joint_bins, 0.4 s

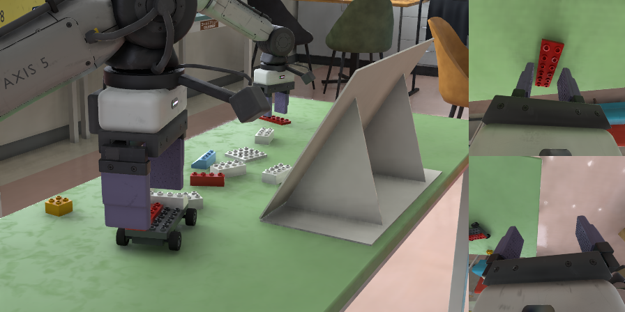R joints 27 61 -18 123 74 -114 41, 401 -382 921, 0 0 -100, 0 -100 0, 94. L joints 53 76 -89 43 111 -61 -76, 347 791 729, 0 -1 -100, -60 -80 0, 44. Torso joints 269. Base. Camera 602 -986 1151, -19 94 -29, 98 20 2

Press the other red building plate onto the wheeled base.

128 128 128 128 128 128 128 255 127 126 128 125 129 128 126 118 128 128 128 128
